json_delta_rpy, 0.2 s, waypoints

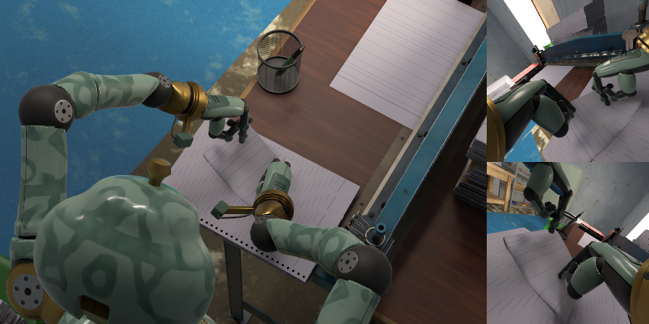R 451 70 37, 19 35 -92, 97 7 22, 0, tips 18 37 67, 16 31 100, 5 36 62. L 473 139 86, -10 -33 -94, -88 47 -7, 0, tips 18 -37 67, 14 -43 105, 5 -37 63. Camera -34 -206 1309, 35 23 -91, 54 -84 -1

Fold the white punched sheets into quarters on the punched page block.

{"right": {"position": {"x": 0.6, "y": 0.5, "z": -1.2}, "rotation": {"roll": -0.3, "pitch": 0.7, "yaw": -0.4}, "thumb": {"thumb_x": 0.0, "thumb_y": 0.1, "thumb_z": 0.0}, "index": {"index_x": -0.5, "index_y": 0.6, "index_z": 1.0}, "middle": {"middle_x": 0.0, "middle_y": 0.0, "middle_z": -0.1}}, "left": {"position": {"x": 40.6, "y": -45.4, "z": -30.0}, "rotation": {"roll": 1.7, "pitch": 4.0, "yaw": -5.5}, "thumb": {"thumb_x": 0.0, "thumb_y": -0.1, "thumb_z": -0.2}, "index": {"index_x": 0.0, "index_y": 3.0, "index_z": -1.0}, "middle": {"middle_x": -0.2, "middle_y": -0.2, "middle_z": 0.4}}}
